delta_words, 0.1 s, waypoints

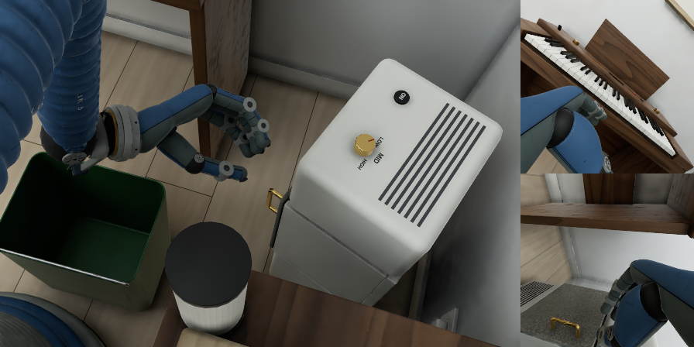R 21 939 473, 81 50 -31, 36 0 93, 27, tips 26 48 198, 37 101 199, 7 102 200, -22 103 194. L -505 720 642, 94 33 9, 11 -5 -99, 154, tips 26 17 196, 37 -167 198, 7 -168 200, -22 -169 194. Camera 1441, 5 90 43, 100 -6 0

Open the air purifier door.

R down 22 near 1 tipaway 1 close 1t501501500i500500500m500500500r500500500 L down 22 tipaway 0i500500500m500500500
